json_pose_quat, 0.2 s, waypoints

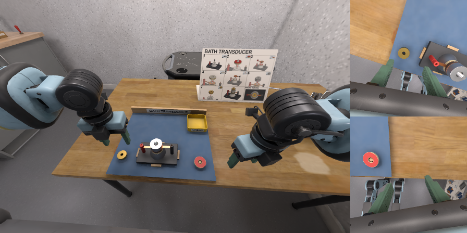R 381 -195 121, 0 0 -100, 26 -97 0, 67. L 425 217 126, 1 0 -100, 13 -99 0, 62. Base. Camera 220 5 478, 69 4 -72, 6 -100 0
{"right": {"position": [0.381, -0.195, 0.121], "rotation": [0.001, -0.991, -0.131, 0.001], "gripper": 0.067}, "left": {"position": [0.425, 0.217, 0.126], "rotation": [0.000, 0.998, 0.066, 0.003], "gripper": 0.062}, "base": [0.000, 0.000, 0.000]}

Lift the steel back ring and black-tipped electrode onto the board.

{"right": {"position": [0.381, -0.195, 0.122], "rotation": [0.000, -0.992, -0.127, 0.000]}, "left": {"position": [0.430, 0.183, 0.142], "rotation": [0.001, 0.997, -0.071, 0.000]}}
